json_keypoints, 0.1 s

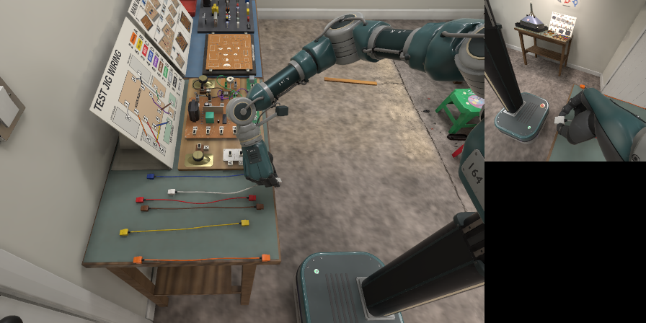R 365 -213 851, -43 0 -90, 0 100 0, 3, tips 16 33 124, 20 58 126, 6 45 63, -10 43 56, -22 42 51. Base. Camera 478 207 1550, -3 -57 -82, -100 3 1
{"arm": {"points": [416.8, -212.4, 959.9, 365.4, -224.2, 851.5, 365.5, -200.9, 851.4], "thumb": [15.5, 33.3, 124.0], "index": [20.4, 58.0, 126.2], "middle": [6.3, 45.2, 62.8], "ring": [-10.0, 42.5, 56.3], "little": [-21.7, 41.7, 51.4]}, "base": [0.0, 0.0, 0.000]}

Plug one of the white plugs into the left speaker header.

{"arm": {"points": [417.0, -212.8, 959.7, 365.6, -222.9, 851.3, 365.7, -202.9, 851.3], "thumb": [20.2, 51.5, 117.9], "index": [19.7, 38.3, 117.9], "middle": [6.3, 45.2, 62.7], "ring": [-10.4, 42.1, 56.7], "little": [-21.2, 40.8, 51.6]}}
